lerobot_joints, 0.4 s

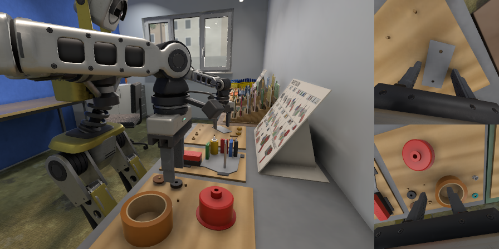R joints 95 61 -99 111 -89 85 -131, 410 -267 123, 0 0 -100, 1 -100 0, 44. L joints 65 67 -80 98 -101 79 -18, 424 360 24, 0 0 -100, 75 66 0, 66. Torso joints 381. Base. Camera 542 -583 323, -29 91 -30, 95 30 -2
{"right_j1.pos": 95.1, "right_j2.pos": 61.3, "right_j3.pos": -99.0, "right_j4.pos": 111.4, "right_j5.pos": -89.5, "right_j6.pos": 84.9, "right_j7.pos": -130.7, "right_grip.pos": 40, "left_j1.pos": 65.0, "left_j2.pos": 67.0, "left_j3.pos": -79.6, "left_j4.pos": 97.7, "left_j5.pos": -101.2, "left_j6.pos": 78.8, "left_j7.pos": -17.7, "left_grip.pos": 60, "t1.pos": 380.6, "forward.pos": 0.0, "left.pos": 0.0, "turn_left.pos": 0.0}

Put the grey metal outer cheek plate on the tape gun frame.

{"right_j1.pos": 95.2, "right_j2.pos": 61.2, "right_j3.pos": -98.9, "right_j4.pos": 111.4, "right_j5.pos": -89.3, "right_j6.pos": 85.1, "right_j7.pos": -130.7, "right_grip.pos": 40, "left_j1.pos": 64.2, "left_j2.pos": 66.4, "left_j3.pos": -80.6, "left_j4.pos": 96.7, "left_j5.pos": -101.8, "left_j6.pos": 77.1, "left_j7.pos": -17.6, "left_grip.pos": 60, "t1.pos": 379.4, "forward.pos": 0.0, "left.pos": 0.0, "turn_left.pos": 0.0}
